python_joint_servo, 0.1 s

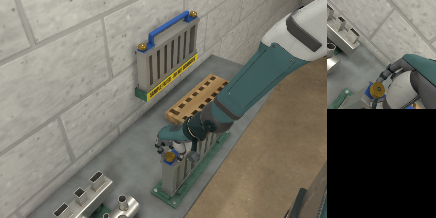R joints 91 29 127 -12 0, 70 -486 199, 0 1 -100, 0 -100 -1, 17, tips 11 25 124, 21 69 125, 6 45 69. Torso joints 803. Base. Camera 500 -213 844, -61 -42 -67, -58 82 0
arm.servo_j([1.580, 0.498, 2.222, -0.218, -0.007])
arm.gripper.move(0.017)
arm.move_thumb(0.011, 0.025, 0.124)
arm.move_index(0.021, 0.069, 0.125)
arm.move_middle(0.006, 0.045, 0.069)
torso.move(0.803)
base.move(0.000, 0.000, 0.000)

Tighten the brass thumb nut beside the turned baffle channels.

arm.servo_j([1.581, 0.498, 2.221, -0.217, -0.007])
arm.gripper.move(0.007)
arm.move_thumb(-0.003, 0.033, 0.124)
arm.move_index(0.034, 0.062, 0.125)
arm.move_middle(0.006, 0.045, 0.068)
